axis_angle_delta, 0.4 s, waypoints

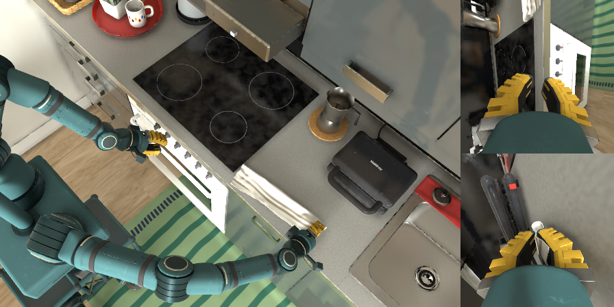R 669 -677 935, 92 -3 -38, -38 1 -92, 1. L 479 -129 1028, 67 -38 -64, -64 16 -75, 19. Camera 170 -710 2226, 34 30 -89, 71 -71 3

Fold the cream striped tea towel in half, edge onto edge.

right position: 0.0 0.0 0.0
left position: 0.0 0.0 0.0; gripper: 1.7
